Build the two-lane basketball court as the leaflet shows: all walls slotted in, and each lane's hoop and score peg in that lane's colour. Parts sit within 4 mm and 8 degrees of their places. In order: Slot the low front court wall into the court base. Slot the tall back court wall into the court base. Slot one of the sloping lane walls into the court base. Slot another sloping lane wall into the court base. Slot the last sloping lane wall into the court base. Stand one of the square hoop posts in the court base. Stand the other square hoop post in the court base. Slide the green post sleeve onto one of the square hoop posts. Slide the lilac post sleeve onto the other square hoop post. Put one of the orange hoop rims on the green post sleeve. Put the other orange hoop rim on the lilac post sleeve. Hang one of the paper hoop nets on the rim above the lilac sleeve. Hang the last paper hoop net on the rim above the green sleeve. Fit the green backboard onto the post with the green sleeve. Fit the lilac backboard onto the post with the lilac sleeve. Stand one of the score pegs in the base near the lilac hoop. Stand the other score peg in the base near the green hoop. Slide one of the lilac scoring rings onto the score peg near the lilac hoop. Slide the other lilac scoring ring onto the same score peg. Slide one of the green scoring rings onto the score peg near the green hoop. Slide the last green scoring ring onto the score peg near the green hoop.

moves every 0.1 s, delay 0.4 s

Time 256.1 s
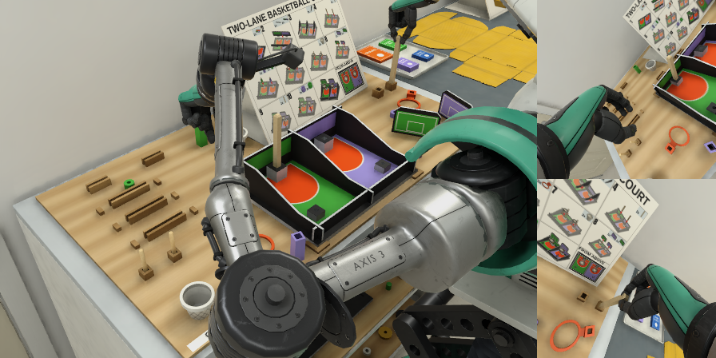C538 R582636580500600501430500571000t515535624i517553625m506544566r490540558l479540553e664599508 L476615426500600500541500409024t515473624i524433625m506434625r490460566l478460559e495594323

R500490499
R500488498
R499485497r500502499
R498481495501501500500
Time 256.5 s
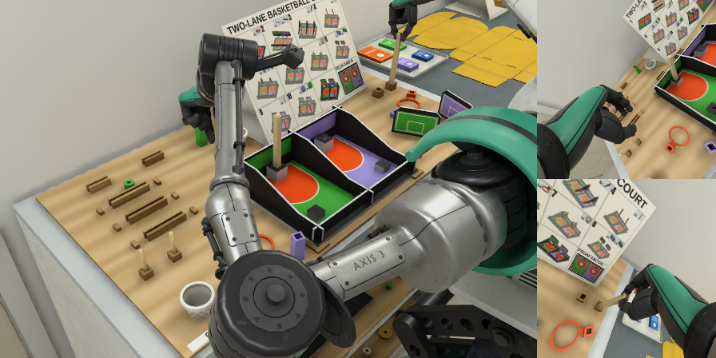C538 R582632580500600501430500571000t515535623i517553625m506545563r490541556l478541551e663598508 L476615426500600500541500409024t515473624i524433625m506434625r490460566l478460559e495594323

R497477493
R498475491501501500500
R497474490
R495475488501500500500e500492500
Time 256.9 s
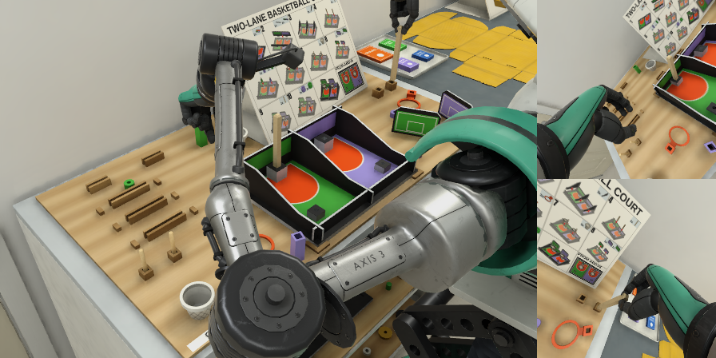C538 R582627579500600501430499572000t515535623i517553625m506545563r490543556l478542551e663597509 L476615426500600500541500409024t515473624i524433625m506434625r490460566l478460559e495594323

R489476482501500500500
R483482473501501500500
R476491465
R473497461500500501500
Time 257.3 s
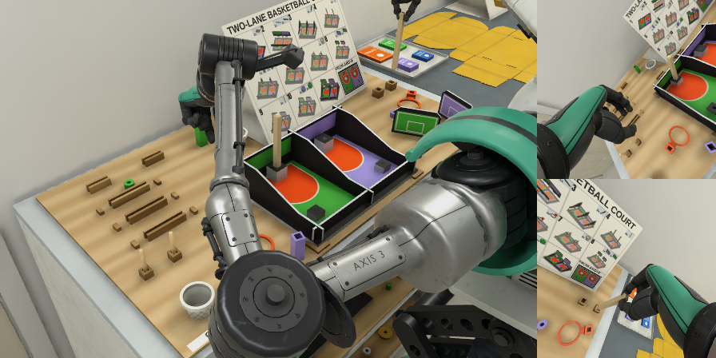C538 R580615573500600503431498572000t515535623i517553625m506545563r490543556l478542551e663594509 L476615426500600500541500409024t515473624i524433625m506434625r490460566l478460559e495594323

R471499459
R471499458500500500500
R470499458e487496505
R470499458500500500500
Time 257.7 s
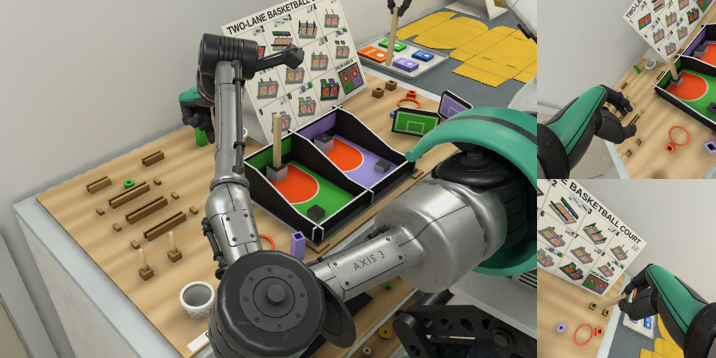C538 R571611561499600504432496573000t515535623i517553625m506545563r490543556l478542551e662593509 L475615426500600500541500409024t515473624i524433625m506434625r490460566l478460559e495594323

R471499459
R471497459
R471498460500500501500
R471499460
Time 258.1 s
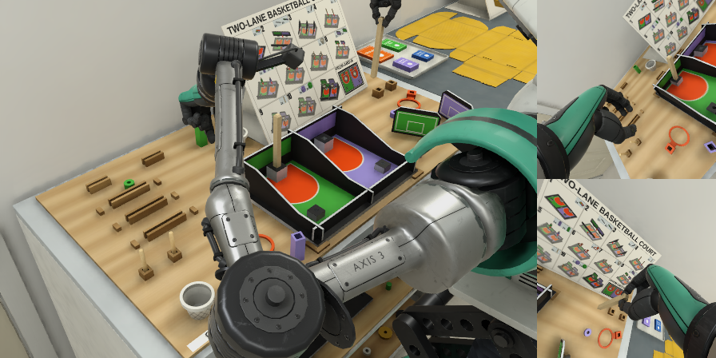C538 R557611540499600505432496573000t515535623i517553625m506545563r490543556l478542551e656592511 L475616426500600500541500409024t515473624i524433625m506434625r490460566l478460559e495595324

R471500459
R471500459500499500500e467494502
R472500460e467493500
R475502464e468495499
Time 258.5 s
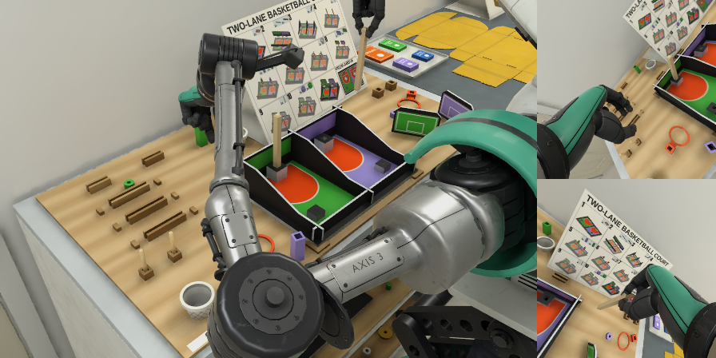C538 R545610523498600505432495573000t515535623i517553625m506545563r490543556l478542551e645592514 L476615426500600500541500409024t515473624i524433625m506434625r490460566l478460559e495595324

R479507470
R483510477
R485509482
R490512487
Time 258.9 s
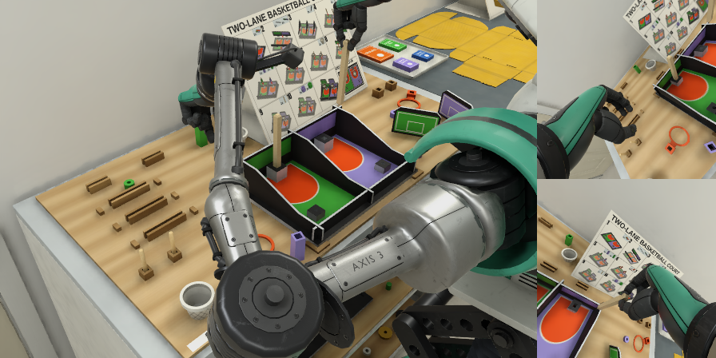C538 R533611506498600505431495573000t515535623i517553625m506545563r490543556l478542551e631589514 L476616426500600500541500409024t515473624i524433625m506434625r490460566l478460559e495594323

R495515493501500501500
R499516498
R500516500500500500500
R500513501
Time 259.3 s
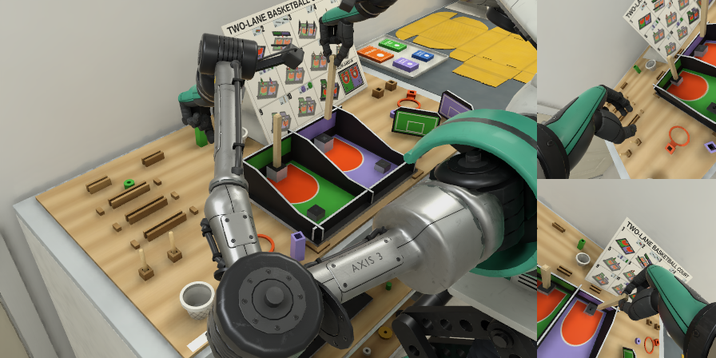C538 R528616500498600505431495573000t515535623i517553625m506545563r490543556l478542551e622591513 L475615426500600500541500409024t515473624i524433625m506434625r490460566l478460559e495595324

R499509501
R500506500
hold
Rt503512496i502489496
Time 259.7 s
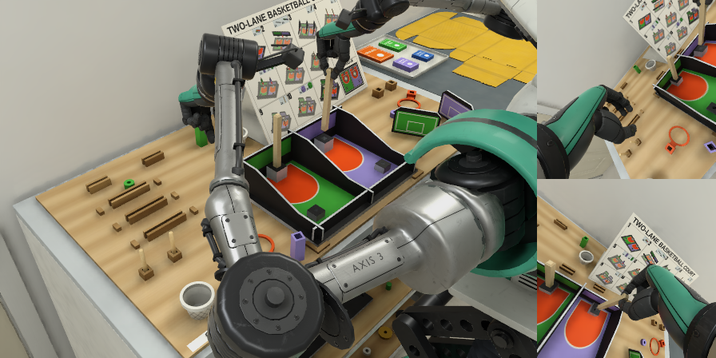C538 R528622499498600506431495573000t515535623i517553625m506545563r490543556l478542551e623594513 L476615426500600500541500409024t515473624i524433625m506434625r490460566l478460559e495595324

hold
hold
hold
R500500500
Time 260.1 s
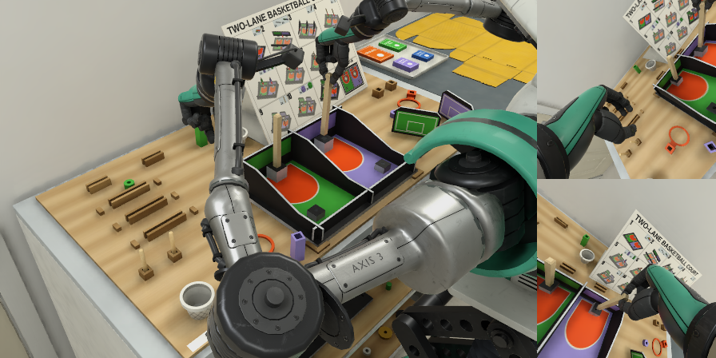C538 R527624499498600506431494573000t516535623i517554625m506545563r490543556l478542551e623595513 L475615426500600500541500409024t515473624i524433625m506434625r490460566l478460559e495595324

R500502500
R500503500501500499500
R499503499
R499503499
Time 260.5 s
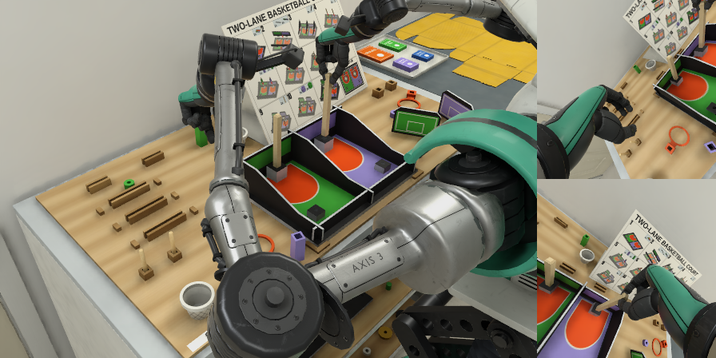C538 R527624500498600506431494573000t516535623i517554625m506545563r490543556l478542551e623595513 L475615426500600500541500409024t515473624i524433625m506434625r490460566l478460559e495595324

R499504499
R500504500
R500503500
R501504500
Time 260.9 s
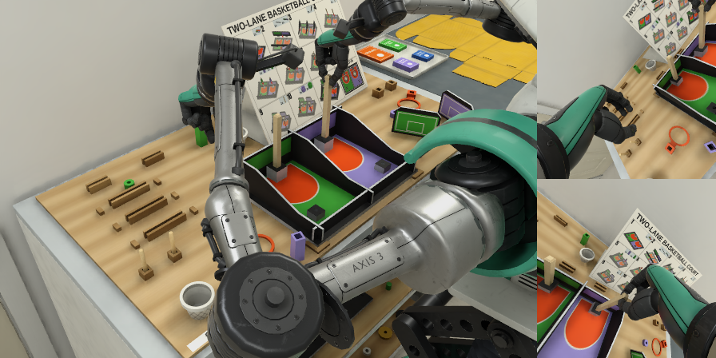C538 R527625499499600506431495573000t516535623i517554625m506545563r490543556l478542551e622595513 L475615426500600500541500409024t515473624i524433625m506434625r490460566l478460559e495595324

R501506500500500499500
R501507500
R500508500
R500508500e502499500
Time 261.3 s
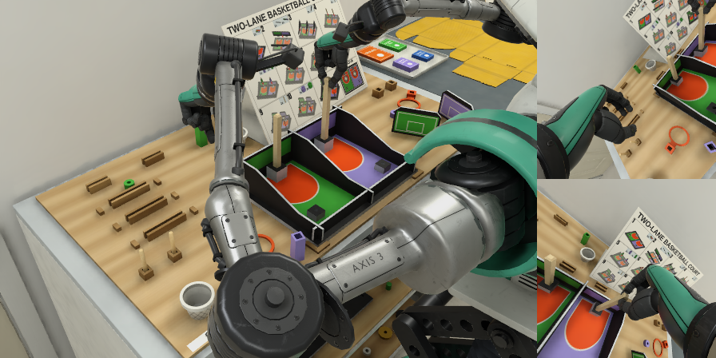C538 R527626499498600507431494572000t516536623i517554625m506545563r490543556l478542551e622596513 L476615426500600500541500409024t515473624i524433625m506434625r490460566l478460559e495595324

R500508500
R500508500t501510497i501488495
R500509500
R500508500
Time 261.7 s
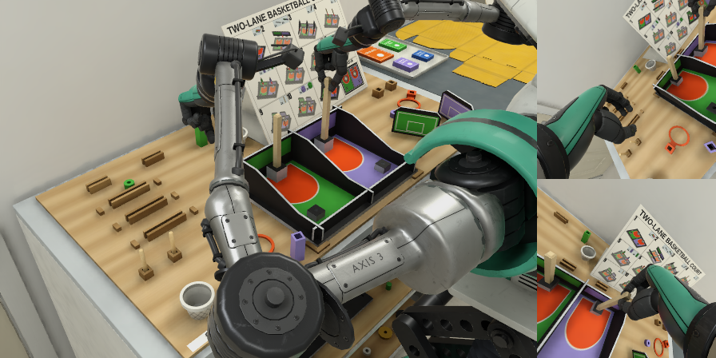C538 R527629499499600507431495572000t517536623i517554625m506545563r490543556l478542551e623596513 L475615426500600500541500409024t515473624i524433625m506434625r490460566l478460559e495595324

R500507500
R501505500
R501505500
R501506500
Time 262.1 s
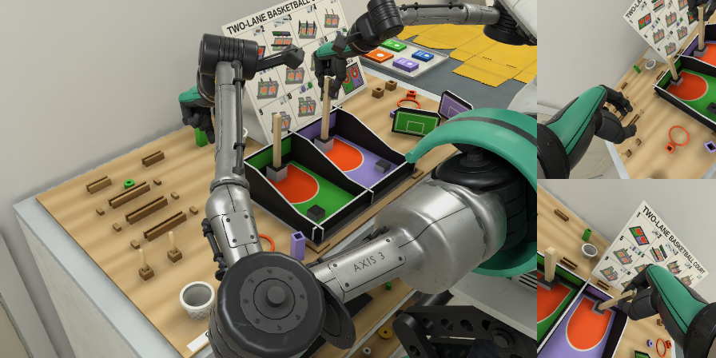C538 R527632499499600507431495572000t517535623i516553625m506545562r490543556l478542551e623597513 L475615426500600500541500409024t515473624i524433625m506434625r490460566l478460559e495594323

R500507501
R500506501
hold
Rt500512496i502490496
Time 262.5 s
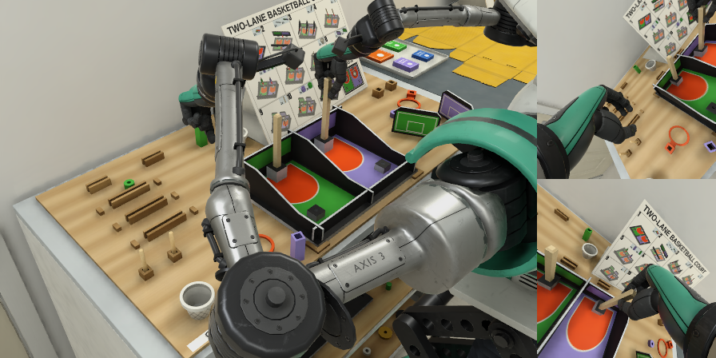C538 R527632499499600507431494572000t517535623i517553625m506545562r490543556l478542551e623597513 L476615426500600500541500409024t515473624i524433625m506434625r490460566l478460559e495594323

hold
hold
Rt500509497i501491497
R500500500t500508498i501493498
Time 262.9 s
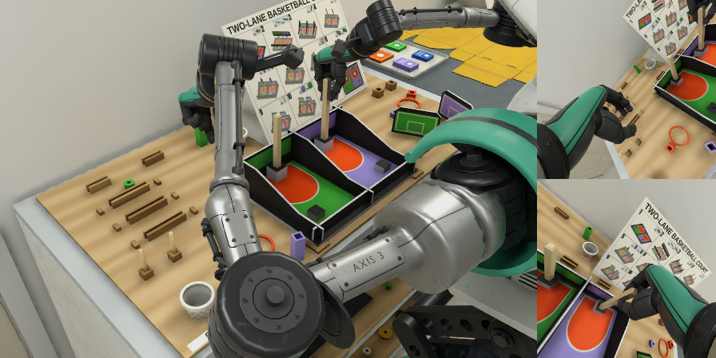C538 R527634499499600507431495573000t516536623i517553625m506545562r490543556l478542551e623598513 L475615426500600500541500409024t515473624i524433625m506434625r490460566l478460559e495594323

R500499500t500507498
R500498500t500506499i501494498
R500498501500499501500
R501498502t500506498i501495498
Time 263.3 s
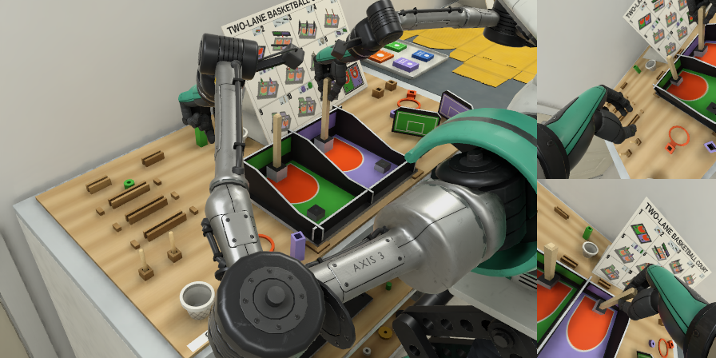C538 R527634499499600507431495573000t516536623i516553625m506545562r490543556l478542551e623598513 L476615426500600500541500409024t515473624i524433625m506434625r490460566l478460559e495594323

hold
R501500502500499501500m500500501r499500501
R501500502t500505499
R502500502499500501500i500495498
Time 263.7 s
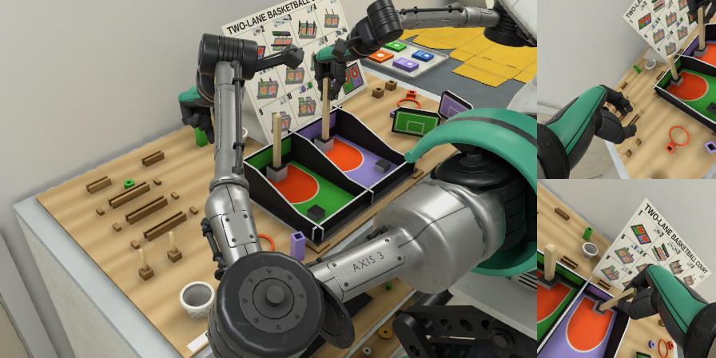C538 R527633500499600507431494572000t516536624i517553625m506545562r490543556l478542551e624598513 L475615426500600500541500409024t515473624i524433625m506434625r490460566l478460559e495594323

R501499501499500501500m500500501l501500501
Rt501506498
R500499501
hold
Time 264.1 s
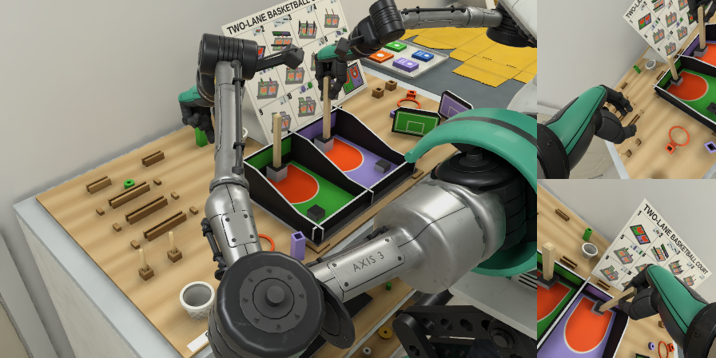C538 R528633501497600506430494571000t515535624i517553625m506545563r489543556l478542551e625598513 L475615426500600500541500409024t515473624i524433625m506434625r490460566l478460559e495594323

hold
hold
hold
hold
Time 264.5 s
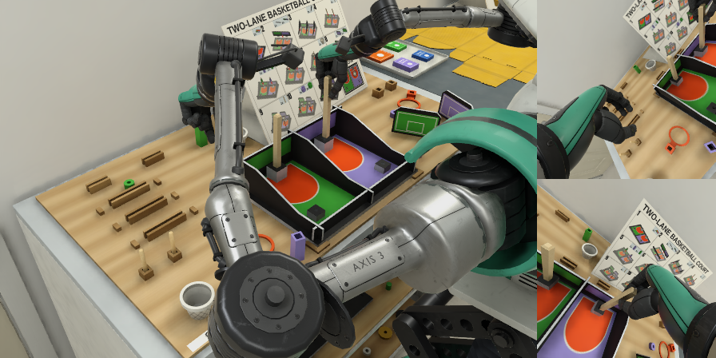C538 R528633501497600506430494571000t516536623i516554625m506545564r489543557l478542552e626598513 L475615426500600500541500409024t515473624i524433625m506434625r490460566l478460559e495594323

hold
Rt500500501i500502500l501500500
Rt501501500
hold
Rt500501500i499502500
hold
Ri500502500
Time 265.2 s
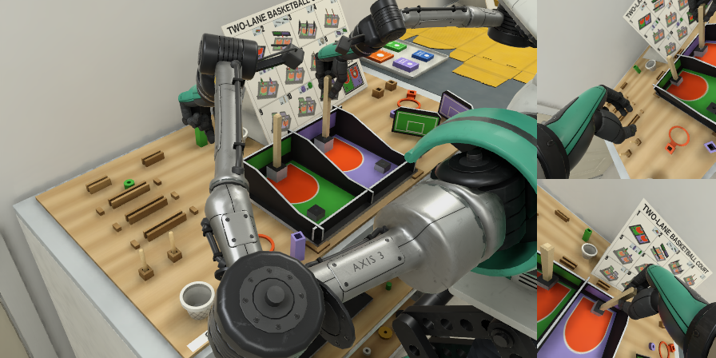C538 R528633501497600506430494571000t516535624i516556625m506545564r489543557l479542552e626598513 L475615426500600500541500409024t515473624i524433625m506434625r490460566l478460559e495594323

Rt500499500i500501500
hold
Rt500498500
Ri501500500
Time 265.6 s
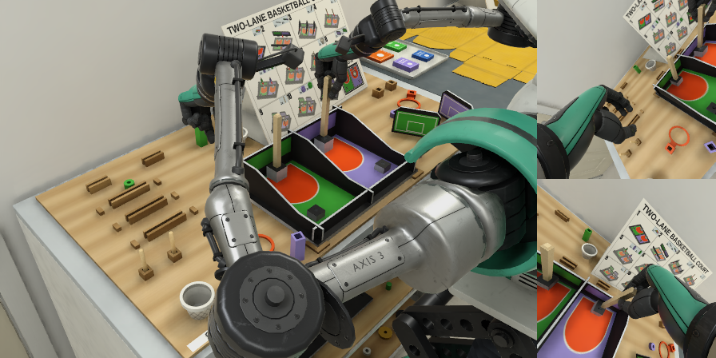C538 R528633501497600506430494571001t516536624i516558625m506545564r489543557l479542552e626598513 L475615426500600500541500409024t515473624i524433625m506434625r490460566l478460559e495594323

hold
hold
Ri501500500
hold
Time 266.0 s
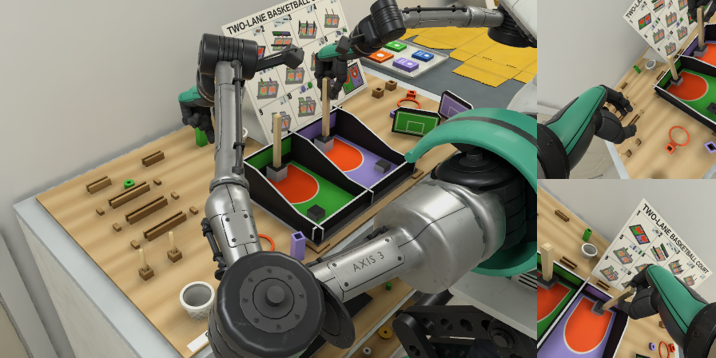C538 R528633501497600506430494571002t516534624i516558625m506545564r489543557l479542552e626598513 L475615426500600500541500409024t515473624i524433625m506434625r490460566l478460559e495594323

hold
Ri501500500
hold
hold
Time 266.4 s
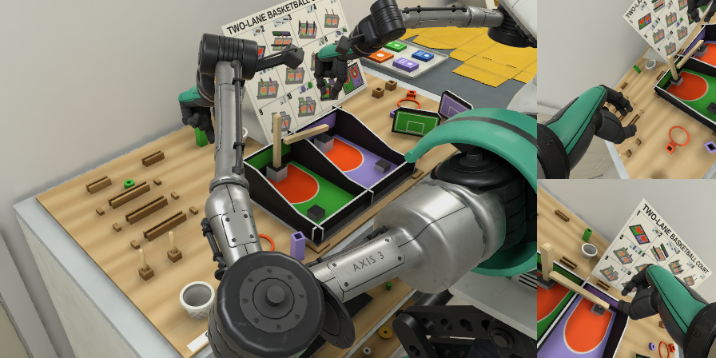C538 R528633501497600506430494571003t516534624i518558625m506545564r489543557l479542552e626598513 L475615426500600500541500409024t515473624i524433625m506434625r490460566l478460559e495594323

hold
R496501495501499499500t499496500i497506500m500499509r501497508l501498507
R492503490501499498500t499490500i496512500
R486505485501499497500i497511500m500499508
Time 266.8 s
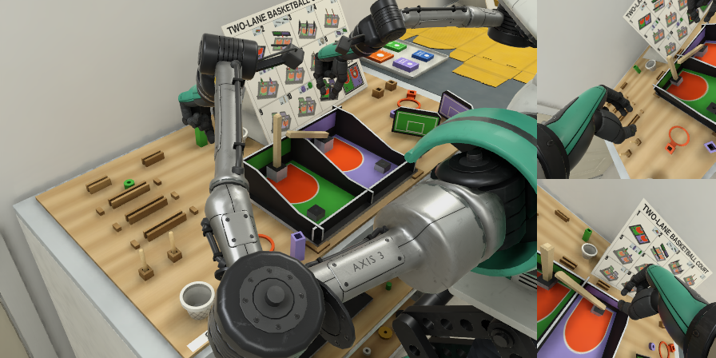C538 R528633501497600506430494571003t516534624i519558625m506545564r489543557l479542552e626598513 L475615426500600500541500409024t515473624i524433625m506434625r490460566l478460559e495594323

R483506482502499496500t500493500
R482506481502499496500r500500502l500500501
R482505481502499496500e471496492
R482506481502499496500
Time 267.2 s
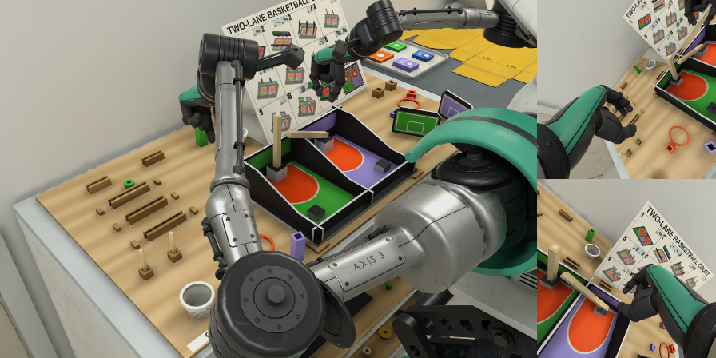C538 R524635496500600507429495570016t515525624i515569625m506544573r490540565l479540558e620598512 L476615426500600500541500409024t515473624i524433625m506434625r490460566l478460559e495594323

R482506481502499496500
R482506480502499496500
R483506481502499496500
R486504485502499497500
